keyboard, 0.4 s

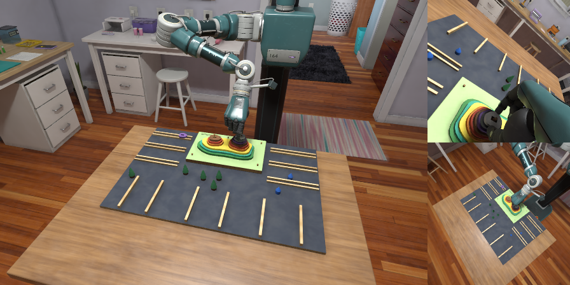R 94 565 798, 0 100 0, -29 0 -96, 11, tips 16 28 124, 15 64 125, 7 44 65, -10 42 59, -21 41 53. Camera 667, 0 60 80, 100 0 0

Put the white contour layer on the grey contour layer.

> z3 thumb 0 -7 1 index 0 7 1
